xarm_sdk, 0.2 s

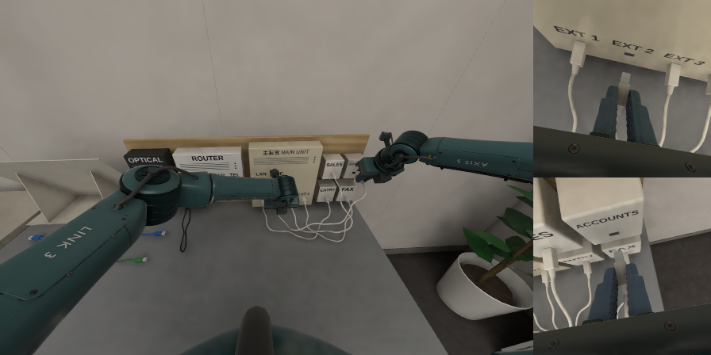R 589 -355 967, 53 0 -85, 0 -100 0, 12. L 586 -71 847, 52 0 -86, 0 -100 0, 12. Base. Camera 116 -4 1336, 80 -4 -60, -5 -100 0
right.set_servo_cartesian([588.9, -354.9, 967.3, 179.8, -32.2, 0.3])
right.set_gripper_position(89)
left.set_servo_cartesian([586.2, -70.5, 846.8, -179.9, -31.1, 0.1])
left.set_gripper_position(89)
base.move(0.0, 0.0, 0.0)

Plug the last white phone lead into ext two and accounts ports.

right.set_servo_cartesian([599.9, -355.4, 966.3, 179.7, -32.3, 0.4])
right.set_gripper_position(0)
left.set_servo_cartesian([597.2, -70.0, 846.8, -180.0, -31.2, 0.2])
left.set_gripper_position(0)
base.move(-0.1, 0.1, 0.0)
